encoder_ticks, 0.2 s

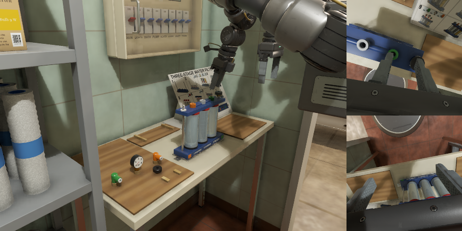R joints 128 -2 -91 132 -61 25 -129, 280 -3 314, 0 0 -100, 0 100 0, 110. L joints 116 -7 -110 99 -69 6 20, 504 -27 248, 29 2 -96, 8 -100 0, 41. Torso joints 756. Base. Camera -16 883 481, 60 -73 -34, -77 -64 1
3499,2023,1009,3555,1357,2330,579,110,3367,1971,794,3179,1266,2115,2273,41,756,0,0,2048

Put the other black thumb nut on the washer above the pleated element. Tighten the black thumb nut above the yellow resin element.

3500,2022,1009,3555,1357,2330,580,110,3381,2024,765,3183,1266,2153,2323,41,756,0,0,2048
